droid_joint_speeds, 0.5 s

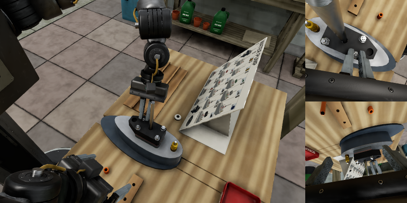R joints 96 27 -93 122 -53 -9 111, 469 -9 992, 17 56 -81, -96 29 0, 110. L joints 107 48 -116 117 -48 13 -107, 480 214 947, 2 -44 -90, -100 -4 0, 12. Torso joints 715. Base. Camera 602 -128 1468, -18 61 -77, 94 34 5

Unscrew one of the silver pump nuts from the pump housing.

[0.00, 0.00, 0.00, 0.00, 0.00, 0.00, 0.00, 0.00, 0.01, 0.05, 0.02, 0.27, 0.00, -0.49, 0.84, 1.00, 0.000, 0.000, 0.000, 0.000]
